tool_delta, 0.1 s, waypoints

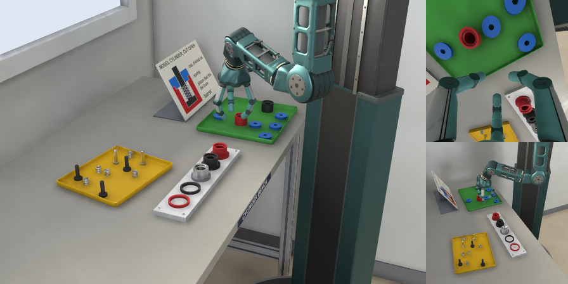R 64 672 1549, 0 100 -1, 13 -1 -99, 49, tips 0 -33 152, 29 16 152, -28 16 152. Base. Camera 1576, 0 45 90, 100 -1 0

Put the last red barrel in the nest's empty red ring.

R518454507501500500499t500500500i500500500m500500500 B500500500
